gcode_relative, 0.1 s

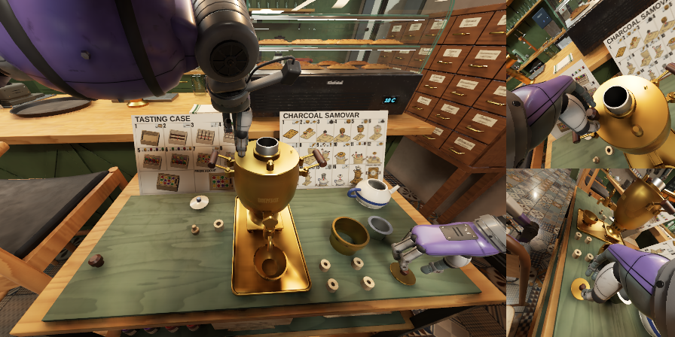R 316 -402 69, 0 0 -100, 46 89 0, 28, tips 15 26 124, 23 68 125, 6 68 126, -10 40 66. L 535 -33 287, -1 0 -100, -100 5 1, 29, tips 15 -25 124, 24 -68 125, 6 -69 126, -10 -42 58. Base. Head -8 37. Camera 195 -12 478, 79 -11 -60, -14 -99 0

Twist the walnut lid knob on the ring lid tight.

T2 G91 G1 X-0.1 Y-0.6 Z-0.1 A0.4 B-0.3 C13.1 S29.7
T2 M100 (ring) 0.0 0.0 1.1
